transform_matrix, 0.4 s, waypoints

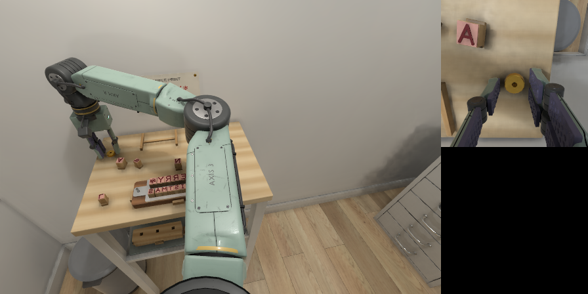R 766 254 28, 0 0 -100, -2 100 0, 36. Base. Camera 237 -16 474, 72 -14 -68, -19 -98 0
matrix: -1.000 -0.016 0.001 0.766 -0.016 1.000 0.003 0.254 -0.001 0.003 -1.000 0.028; gripper: 0.036
base: 0.000 0.000 0.000

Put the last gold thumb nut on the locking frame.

matrix: -1.000 -0.015 0.005 0.767 -0.015 1.000 0.006 0.253 -0.005 0.006 -1.000 0.019; gripper: 0.034
